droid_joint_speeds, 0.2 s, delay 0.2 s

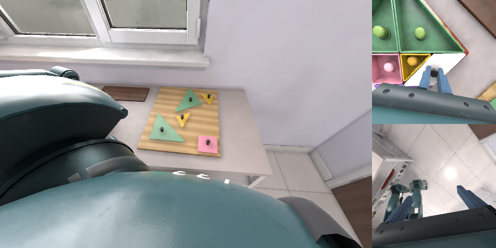R joints 50 91 -20 125 -71 114 -142, 287 -385 310, 0 0 -100, 0 -100 0, 110. L joints 78 123 -104 101 -94 59 -141, 156 651 72, 7 12 -99, 86 -50 0, 16. Torso joints 342. Base. Head 40 50. Camera 88 49 525, 49 41 -77, 64 -77 0

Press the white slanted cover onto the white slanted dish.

[0.00, 0.00, 0.00, 0.00, 0.00, 0.00, 0.00, 0.00, 0.00, 0.01, -0.01, 0.00, 0.00, -0.01, -0.01, 1.00, 0.000, 0.000, 0.000, 0.00, 0.00, 0.00]
